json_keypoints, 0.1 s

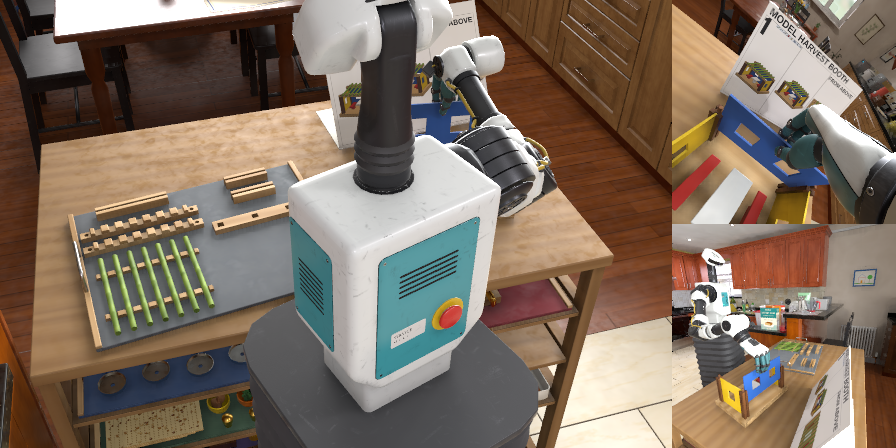R 552 -572 183, 10 0 -99, 96 -28 10, 0, tips 15 41 124, 23 55 126, 3 53 125, -12 51 121, -28 50 109. Base. Camera -574 408 1076, 65 -40 -64, -54 -84 -2
{"arm": {"points": [539.7, -572.4, 302.0, 542.6, -569.6, 181.6, 561.7, -575.2, 183.6], "thumb": [15.3, 40.9, 124.1], "index": [22.7, 55.4, 125.6], "middle": [3.1, 52.8, 124.8], "ring": [-12.4, 50.5, 121.3], "little": [-27.6, 49.9, 108.6]}, "base": [0.0, 0.0, 0.000]}

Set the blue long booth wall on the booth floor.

{"arm": {"points": [540.3, -572.5, 296.6, 543.4, -569.8, 176.3, 562.5, -575.3, 178.3], "thumb": [19.1, 71.1, 109.0], "index": [19.4, 34.6, 115.5], "middle": [4.7, 45.9, 121.6], "ring": [-11.9, 46.3, 119.6], "little": [-27.4, 49.5, 108.6]}}
